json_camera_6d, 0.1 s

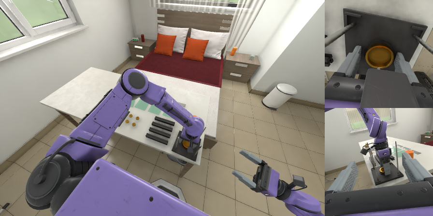R 330 232 467, -77 -51 37, 63 -60 49, 94. L 154 216 683, 0 63 78, 91 32 -26, 74. Base. Camera 697, 0 -63 -77
{"right": {"position": [0.330, 0.232, 0.467], "rotation": [0.028, -0.613, -0.789, 0.634, -0.600, 0.489], "gripper": 0.094}, "left": {"position": [0.154, 0.216, 0.683], "rotation": [0.416, -0.706, 0.573, 0.909, 0.324, -0.261], "gripper": 0.074}, "base": [0.000, 0.000, 0.000]}

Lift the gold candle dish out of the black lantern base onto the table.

{"right": {"position": [0.330, 0.232, 0.467], "rotation": [0.028, -0.613, -0.789, 0.634, -0.600, 0.489], "gripper": 0.094}, "left": {"position": [0.155, 0.215, 0.683], "rotation": [0.417, -0.705, 0.574, 0.909, 0.326, -0.260], "gripper": 0.074}, "base": [0.000, 0.000, 0.000]}
